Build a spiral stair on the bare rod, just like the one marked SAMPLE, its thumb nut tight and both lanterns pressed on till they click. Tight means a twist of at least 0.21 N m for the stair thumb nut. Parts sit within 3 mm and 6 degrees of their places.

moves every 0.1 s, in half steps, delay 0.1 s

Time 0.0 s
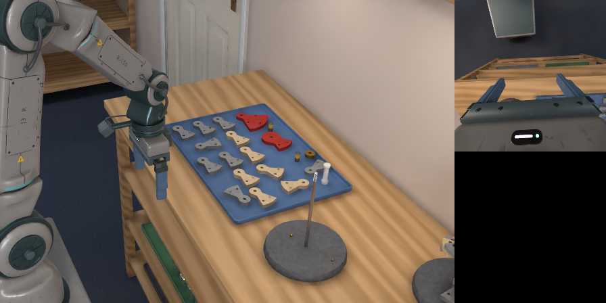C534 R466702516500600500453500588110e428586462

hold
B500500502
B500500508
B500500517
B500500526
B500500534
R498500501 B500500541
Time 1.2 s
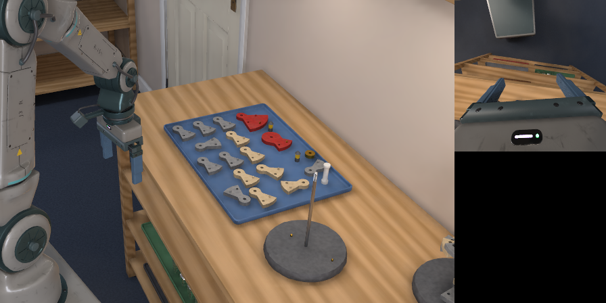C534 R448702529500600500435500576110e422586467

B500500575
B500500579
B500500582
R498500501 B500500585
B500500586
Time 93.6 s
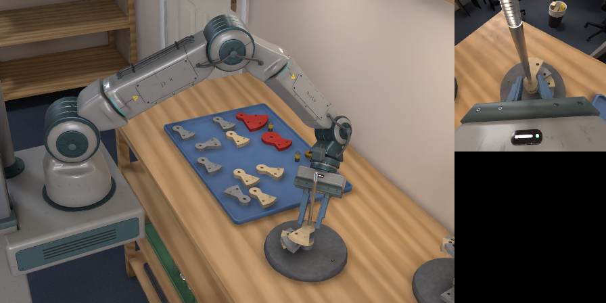C534 R556735521475571434407501536030e506634549

hold
hold
R500500500
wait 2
R500500500500498500500
R499502498500496500500
R499506498
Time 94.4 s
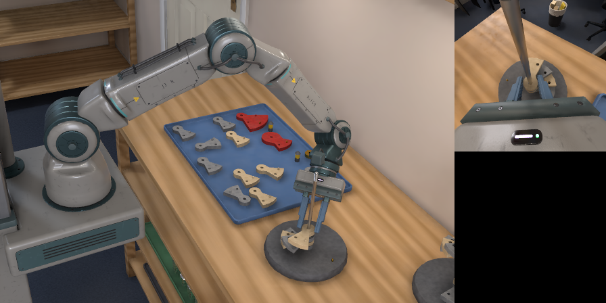C534 R556737521475571434407501536030e507636550

R500508500
R500508500
R500506500
R499504498500502500500
R499504498500504500500
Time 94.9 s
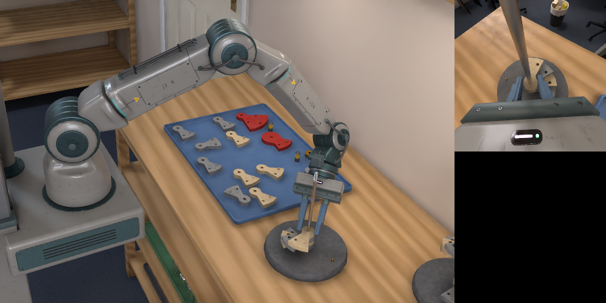C534 R556738521476571434406501535030e507636550

R500504500501506502500
R500504500501506502500
hold
hold
R500504500500502500500
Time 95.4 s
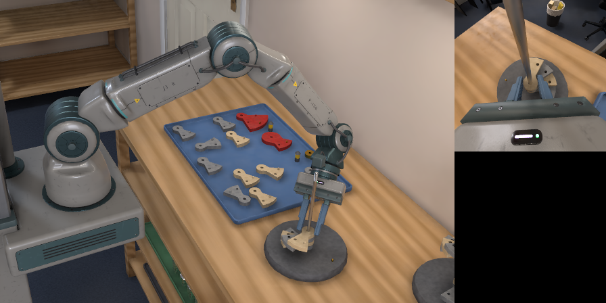C534 R556738521473571435408500538030e508638549

hold
hold
R500504500502500499514
R500504500502500499512
hold
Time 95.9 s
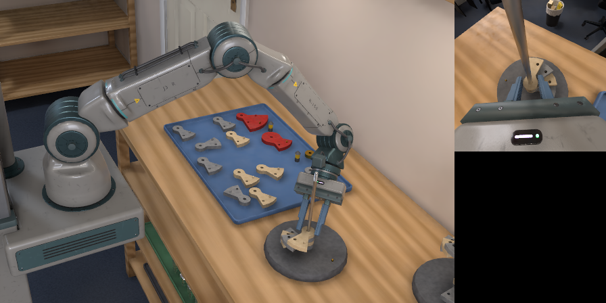C534 R556739521472571435408500539044e508638549

hold
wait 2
R500498500
R498492501
R497486499
R500484500
